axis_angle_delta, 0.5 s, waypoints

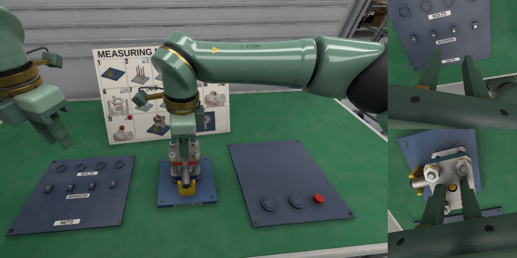R 477 23 111, 0 0 -100, 100 8 0, 22. L 441 276 175, 0 -1 -100, -34 -94 0, 30. Base. Camera 183 0 435, 75 0 -67, 0 -100 0

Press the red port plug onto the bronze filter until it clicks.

right position: 0.0 -0.1 0.4; rotation: 0.13 0.98 -0.13 0.1; gripper: 2.3
left position: 0.0 0.0 0.0
base: 0.0 0.0 0.0
